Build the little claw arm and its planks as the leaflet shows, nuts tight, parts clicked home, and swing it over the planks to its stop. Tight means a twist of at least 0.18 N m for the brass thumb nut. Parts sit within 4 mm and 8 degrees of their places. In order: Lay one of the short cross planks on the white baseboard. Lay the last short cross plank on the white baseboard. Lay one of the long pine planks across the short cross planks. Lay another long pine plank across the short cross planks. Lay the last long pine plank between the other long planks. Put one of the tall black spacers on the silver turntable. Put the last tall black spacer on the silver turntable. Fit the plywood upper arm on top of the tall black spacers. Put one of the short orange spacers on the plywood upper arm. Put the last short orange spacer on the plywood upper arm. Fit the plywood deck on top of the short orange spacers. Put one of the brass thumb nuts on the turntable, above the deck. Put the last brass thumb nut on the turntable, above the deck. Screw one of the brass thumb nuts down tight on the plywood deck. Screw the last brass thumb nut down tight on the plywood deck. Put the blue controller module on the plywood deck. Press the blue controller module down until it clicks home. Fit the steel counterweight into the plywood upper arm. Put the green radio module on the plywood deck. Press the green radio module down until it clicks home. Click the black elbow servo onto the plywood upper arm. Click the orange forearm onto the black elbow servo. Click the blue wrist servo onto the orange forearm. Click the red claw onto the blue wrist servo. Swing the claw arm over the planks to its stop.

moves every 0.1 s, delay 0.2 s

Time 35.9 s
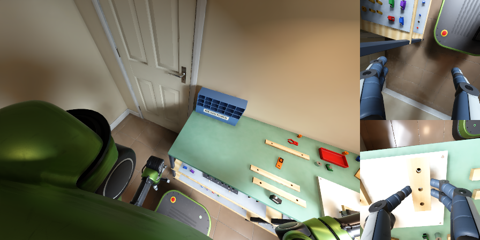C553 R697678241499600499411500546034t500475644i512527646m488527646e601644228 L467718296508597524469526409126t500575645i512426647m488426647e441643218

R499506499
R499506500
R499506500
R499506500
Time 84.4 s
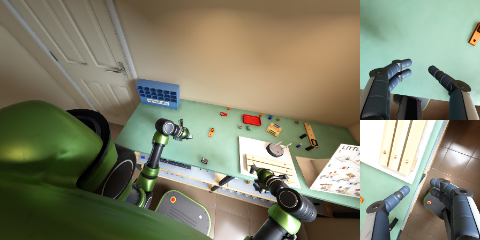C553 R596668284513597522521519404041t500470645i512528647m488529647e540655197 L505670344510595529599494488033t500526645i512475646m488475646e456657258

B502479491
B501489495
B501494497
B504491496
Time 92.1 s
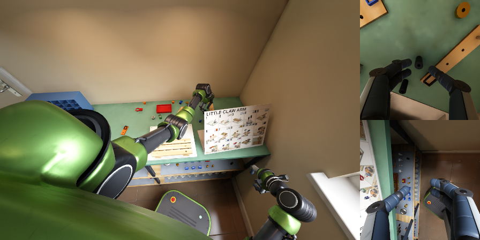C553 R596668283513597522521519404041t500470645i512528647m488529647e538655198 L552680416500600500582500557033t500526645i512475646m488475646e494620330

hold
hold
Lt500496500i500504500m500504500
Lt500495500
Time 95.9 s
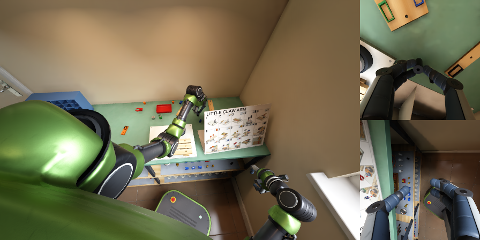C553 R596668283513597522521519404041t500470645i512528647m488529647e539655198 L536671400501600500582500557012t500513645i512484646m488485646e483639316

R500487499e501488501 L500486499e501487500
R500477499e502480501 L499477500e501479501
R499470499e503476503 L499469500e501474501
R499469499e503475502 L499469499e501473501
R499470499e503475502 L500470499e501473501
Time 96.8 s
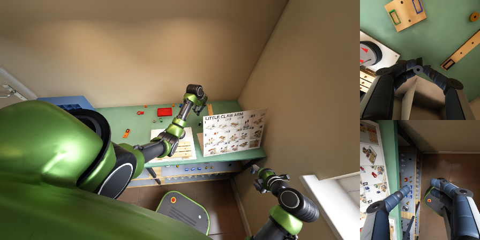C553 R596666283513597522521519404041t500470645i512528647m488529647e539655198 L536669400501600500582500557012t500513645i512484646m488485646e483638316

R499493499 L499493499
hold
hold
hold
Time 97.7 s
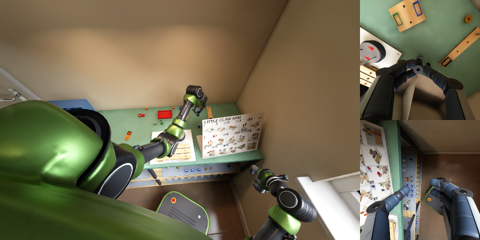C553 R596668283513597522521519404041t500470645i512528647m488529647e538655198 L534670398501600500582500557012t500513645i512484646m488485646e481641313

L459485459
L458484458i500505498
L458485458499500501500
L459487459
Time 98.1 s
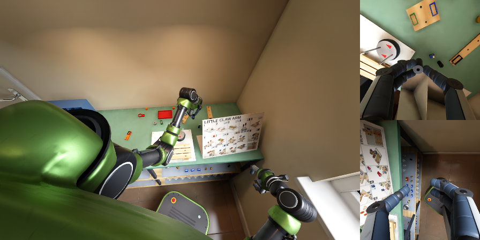C553 R596668283513597522521519404041t500470645i512528647m488529647e539655198 L522665386500600500582500557012t500513645i512484646m488485646e474648304

L465492464
L473498472499500501500
L484501483
L492501492
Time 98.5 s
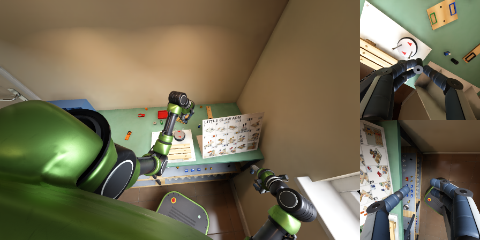C553 R596668283513597522521519404041t500470645i512528647m488529647e539655198 L509662373500600500582500557011t500514645i512485646m488485646e468653294

hold
hold
hold
L499506499
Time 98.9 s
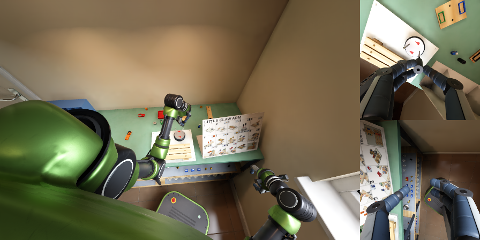C553 R596668283513597522521519404041t500470645i512528647m488529647e539655198 L506662370499600499582501557011t500514645i512485646m488485646e467653292

L499513499500499499500
L499516499
L499512499
L500507499500500499500
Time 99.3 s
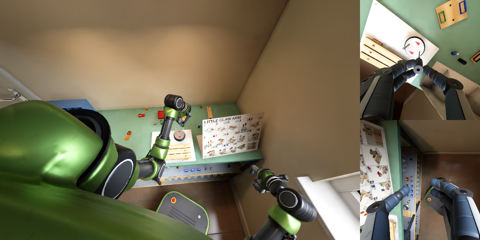C553 R596668283513597522521519404041t500470645i512528647m488529647e539655198 L506665370499600499582501557011t500514645i512485646m488485646e466654291

hold
L500500499
hold
hold
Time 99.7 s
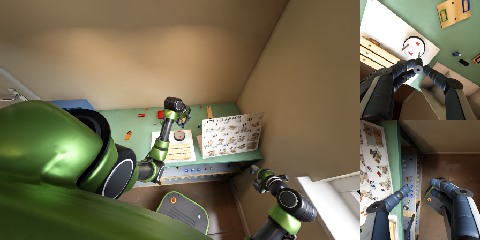C553 R596668283513597522521519404041t500470645i512528647m488529647e539655198 L506667370500600499582500557011t500514645i512485646m488485646e466654290

hold
L500500499500501499500
L500502498
L500504498
L500505499
L500506499
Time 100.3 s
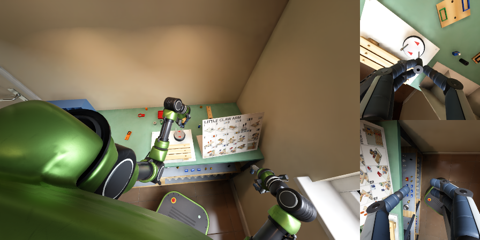C553 R596668283513597522521519404041t500470645i512528647m488529647e539655198 L506668370501600499582500557011t500514645i512485646m488485646e465654289

L500505499
hold
hold
hold
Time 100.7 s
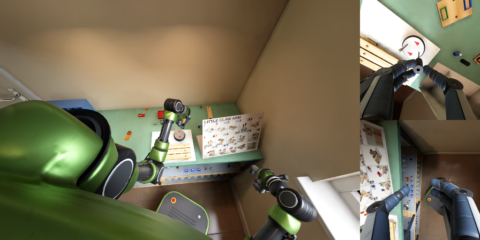C553 R596668283513597522521519404041t500470645i512528647m488529647e539655198 L506670370501600499582500557011t500514645i512485646m488485646e465654288

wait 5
L500512499
L500524499
L500534499
L500535499
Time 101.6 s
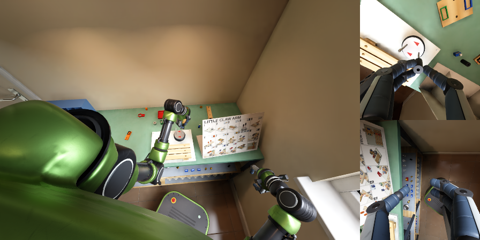C553 R596668283513597522521519404041t500470645i512528647m488529647e539655198 L506674370501600499582500557011t500514645i512485646m488485646e465655287

L500536499
L500535499
L500526499
L500516499
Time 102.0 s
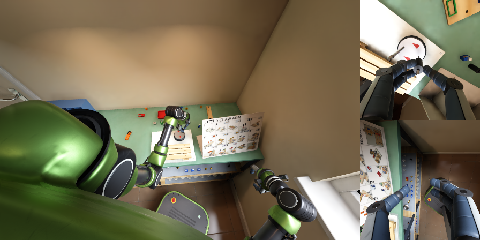C553 R597668283513597522521519404041t500470645i512528647m488529647e539655198 L506686370501600499582500557011t500514645i512485646m488485646e463656283

L500507499
hold
hold
hold
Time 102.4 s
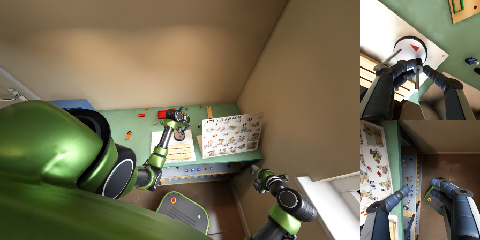C553 R597668283513597522521519404041t500470645i512528647m488529647e539655198 L506690370501600499582500557011t500514645i512485646m488485646e463656282

Lt500497499i500503499m500502499
Lt500499500i500501500m500501500
Lt500501500i500499500m500499500
Lt500502500i500498500m500498500
Lt500504500i500497500m500496500
Lt500505500i500496500m500495500
Lt500507500i500494500
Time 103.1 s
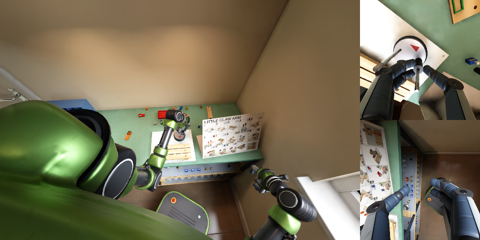C553 R597668283513597522521519404041t500470645i512528647m488529647e539655198 L506690370501600499582500557015t500515645i512483646m488483646e463656282

Li500497500m500497500
hold
hold
L499497499t500501500
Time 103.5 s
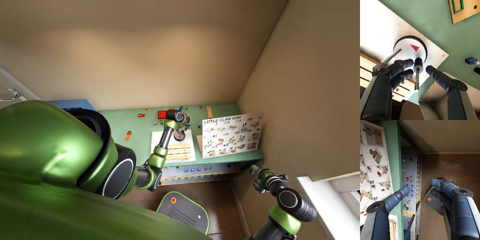C553 R596668283513597522521519404041t500470645i512528647m488529647e539655198 L506690370501600499582500557027t500522646i512478646m488479646e463656282

L499485499
L501469500500501500500t500503500i500497500m500497500
L507455503500506500500t500503500
L515449506500512500500m500497500
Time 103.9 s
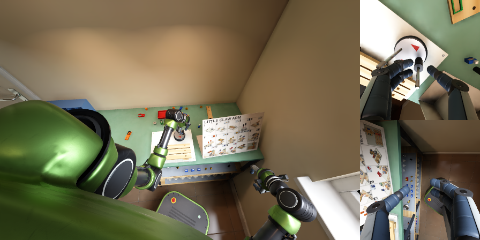C553 R596668283513597522521519404041t500470645i512528647m488529647e539655198 L506688370501600499582500557028t500523646i512478646m488478646e463656282

L528453512500516500500
L539461518500517500500
L549474522500518500500
L554484524500518500500
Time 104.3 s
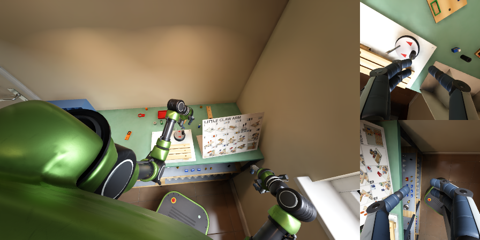C553 R597668283513597522521519404041t500470645i512528647m488529647e539655198 L514670374501600499590499543033t500526646i512475647m488475646e469652295

L556491524501518500500
L556496525501517499500
L556500525501517499500
L555506524501517499500
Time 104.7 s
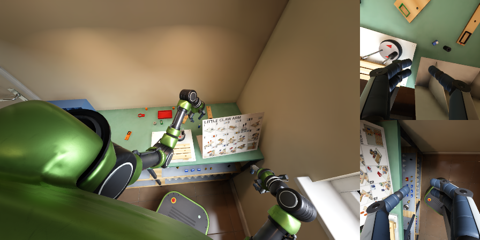C553 R596668283513597522521519404041t500470645i512528647m488529647e539655198 L533667382500600499597500522033t500526646i512475646m488475646e479644308

L550518522501517500500
L543532519501517500500
L530546513501518499500
L518553508501517499500
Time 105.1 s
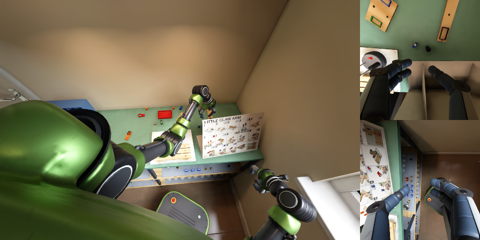C553 R596668283513597522521519404041t500470645i512528647m488529647e538655198 L551672390500600499600500502033t500526646i512475646m488475646e489634318

L507551503501514499500
L501542501501510499500
L499525499
L498512499
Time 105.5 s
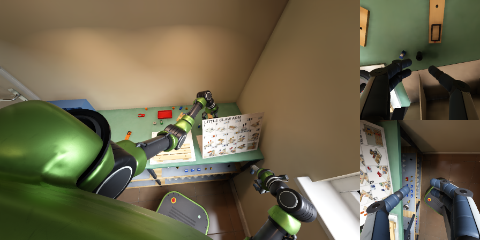C553 R596668283513597522521519404041t500470645i512528647m488529647e538655198 L556689392500600500599500484033t500526646i512475646m488475646e492629322

hold
hold
L499499499500500500500
L500501499
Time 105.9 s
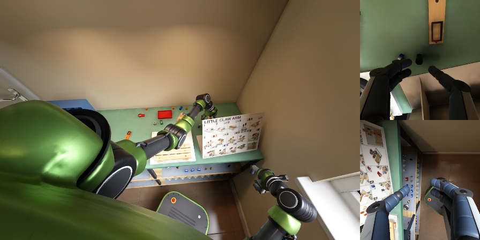C553 R596668283513597522521519404041t500470645i512528647m488529647e538655198 L556692393501600500598500482033t500526646i512475646m488475646e492629322

L500509499
L500519499
L499523499
L499521499
L499517499
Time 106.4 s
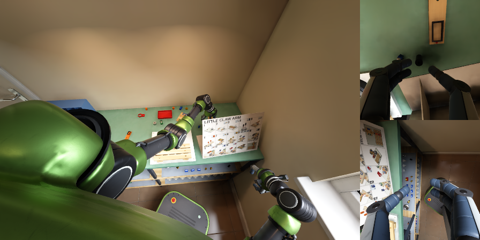C553 R596668283513597522521519404041t500470645i512528647m488529647e538655198 L556696392500600500598500482033t500526646i512475646m488475646e493629323

L499513499
hold
hold
L499500499
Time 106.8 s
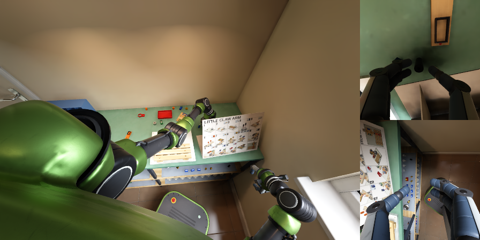C553 R596668283513597522521519404041t500470645i512528647m488529647e538655198 L556702392500600500598500482033t500526646i512475646m488475646e493627324

Lt500496500i500504500m500504500
Lt500495500i500505500
Lt500495500m500504500
Lt500495500i500505500m500504500
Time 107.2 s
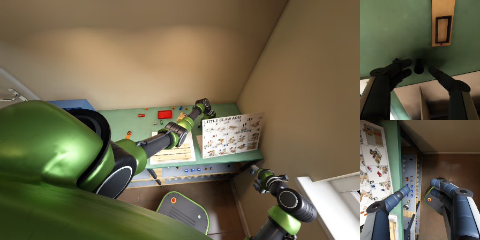C553 R596668283513597522521519404041t500470645i512528647m488529647e538655198 L556703392500600500598500482028t500523646i512478647m488477646e493627324

Lt500495500i500505500m500504500
Lt500495500i500505500m500504500
Lt500495500i500505500m500504500
Lt500495500i500505500m500504500
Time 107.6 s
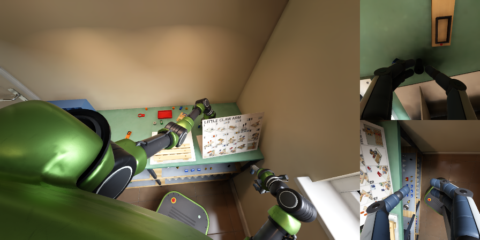C553 R596668283513597522521519404041t500470645i512528647m488529647e538655198 L556703392500600500598500482018t500517646i512483647m488482646e493627324

Lt500495500i500505500m500504500
Lt500499500i500505500m500505500
Lt500497498i500502499m500501499
Lt500494497i500503498m500503498
